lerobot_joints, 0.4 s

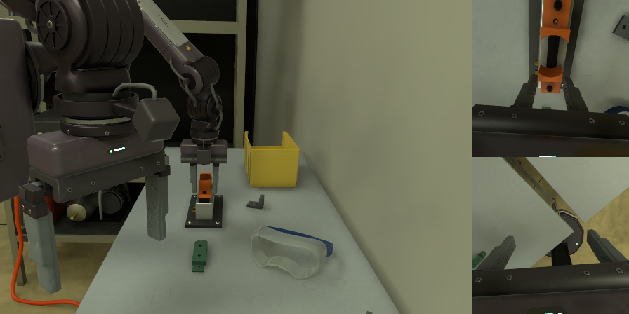R joints 142 -1 -123 94 -51 50 -172, 441 48 254, 0 0 -100, 0 -100 0, 110. L joints 35 143 -83 128 -40 15 34, 117 537 86, 0 0 -100, 77 64 0, 40. Torso joints 704. Base. Camera 751 -150 460, -59 75 -30, 78 62 2
{"right_j1.pos": 142.2, "right_j2.pos": -1.4, "right_j3.pos": -123.3, "right_j4.pos": 94.2, "right_j5.pos": -50.8, "right_j6.pos": 49.6, "right_j7.pos": -172.4, "right_grip.pos": 100, "left_j1.pos": 34.5, "left_j2.pos": 143.4, "left_j3.pos": -83.4, "left_j4.pos": 127.9, "left_j5.pos": -39.8, "left_j6.pos": 14.9, "left_j7.pos": 33.8, "left_grip.pos": 36, "t1.pos": 703.8, "forward.pos": 0.0, "left.pos": 0.0, "turn_left.pos": 0.0}

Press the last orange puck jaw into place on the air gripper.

{"right_j1.pos": 142.2, "right_j2.pos": -1.4, "right_j3.pos": -123.3, "right_j4.pos": 94.2, "right_j5.pos": -50.8, "right_j6.pos": 49.6, "right_j7.pos": -172.4, "right_grip.pos": 100, "left_j1.pos": 34.5, "left_j2.pos": 143.2, "left_j3.pos": -81.7, "left_j4.pos": 129.1, "left_j5.pos": -40.8, "left_j6.pos": 14.5, "left_j7.pos": 36.1, "left_grip.pos": 36, "t1.pos": 703.8, "forward.pos": -0.2, "left.pos": -0.1, "turn_left.pos": 0.0}
